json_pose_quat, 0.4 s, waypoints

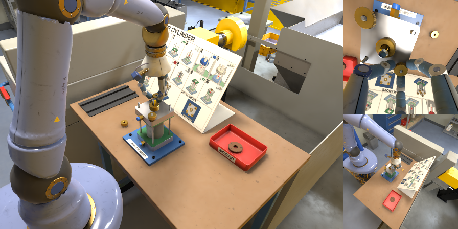R 471 92 164, 0 0 -100, 36 93 0, 25, tips 0 -20 146, 18 10 146, -18 11 146. Base. Camera 1 -407 646, 57 52 -64, 69 -72 3
{"arm": {"position": [0.471, 0.092, 0.164], "rotation": [0.000, 0.184, 0.983, -0.001], "gripper": 0.025, "thumb": [0.000, -0.020, 0.146], "index": [0.018, 0.010, 0.146], "middle": [-0.018, 0.011, 0.146]}, "base": [0.000, 0.000, 0.000]}

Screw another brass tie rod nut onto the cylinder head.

{"arm": {"position": [0.472, 0.091, 0.163], "gripper": 0.032, "thumb": [0.000, -0.024, 0.146], "index": [0.021, 0.012, 0.146], "middle": [-0.020, 0.012, 0.146]}}
